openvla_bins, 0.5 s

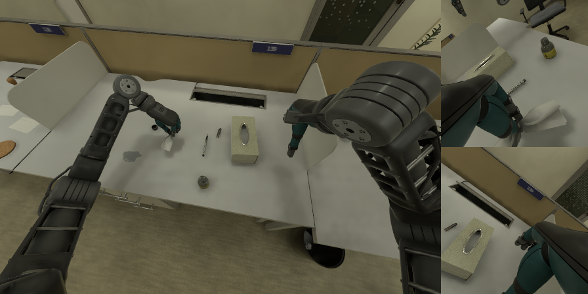R 186 -36 397, 0 52 85, 18 -84 52, 96, tips 15 -12 123, 21 106 124, 4 106 125, -13 107 122. L -204 -59 622, 0 52 85, -98 -17 11, 0, tips 15 -38 125, 21 -51 126, 3 -49 125, -12 -47 122. Base. Head 10 58. Camera 1320, 0 -52 -85

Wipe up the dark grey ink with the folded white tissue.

128 128 128 128 128 128 255 128 128 128 128 128 128 128 128 128 128 128 128 84 144 118 128 126 124 0 128 128 128 128 128 128 128 128 128 128 128 128 128 128 128 128 128
